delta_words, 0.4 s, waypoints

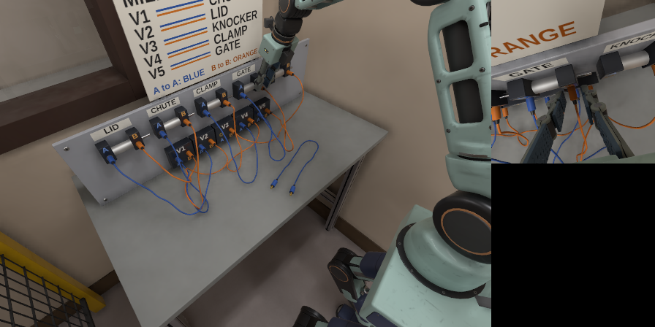R 45 425 784, -26 92 30, 76 1 64, 30. Camera 1420, -3 72 69, 100 4 0

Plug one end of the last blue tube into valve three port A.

R right 45 up 18 near 79 ccw 21
